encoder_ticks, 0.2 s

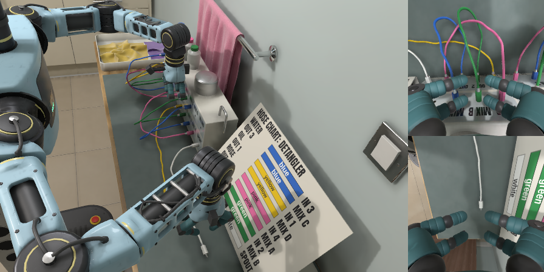R joints 75 82 -76 111 88 -90 29, 417 -384 910, 0 0 -100, 100 0 0, 24, tips 19 -20 109, 19 20 109, -19 20 109, -19 -20 109. L joints 80 31 -76 95 82 -99 -33, 484 102 930, 0 0 -100, 9 100 0, 23, tips 19 20 109, 19 -19 109, -19 -20 109, -19 20 109. Torso joints 653. Base. Camera 224 -723 1590, 31 65 -69, 93 -34 10
2905,2985,1184,3315,3048,1023,2376,24,19,-20,109,19,20,109,-19,20,109,-19,-20,109,2962,2406,1181,3132,2983,920,1675,23,19,20,109,19,-19,109,-19,-20,109,-19,20,109,653,0,0,2048

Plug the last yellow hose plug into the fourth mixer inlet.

2905,2985,1184,3315,3048,1023,2376,24,19,-20,109,19,21,109,-19,21,109,-19,-21,109,2968,2382,1181,3140,2989,912,1652,23,19,20,109,19,-20,109,-19,-21,109,-19,20,109,653,0,0,2048
